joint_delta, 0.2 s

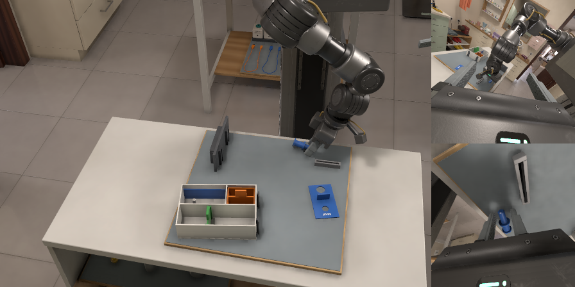R joints 89 -19 -131 81 -71 16 -64, 410 -39 878, -13 -39 -91, 95 -31 0, 32. L joints -1 56 6 127 -47 33 -106, 391 235 1144, 19 -98 -7, -94 -20 27, 110. Torso joints 830. Camera 1471 -172 1918, -72 -9 -69, -6 100 -6

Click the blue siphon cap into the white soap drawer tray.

R500500500498500501499468 L501500500500500500500500
